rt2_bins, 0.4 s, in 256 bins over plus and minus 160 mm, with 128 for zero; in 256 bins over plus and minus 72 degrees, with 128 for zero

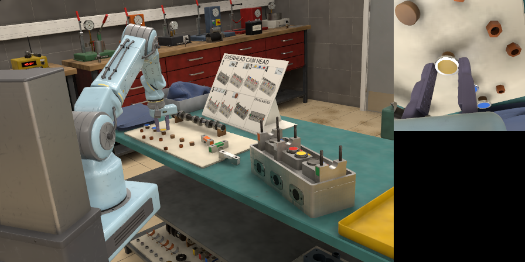R 677 148 39, 0 0 -100, -68 74 0, 29. Base. Camera -688 -627 535, 87 39 -32, 38 -92 -9

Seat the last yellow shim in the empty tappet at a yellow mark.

0 124 121 158 128 128 128 253 128 128 128
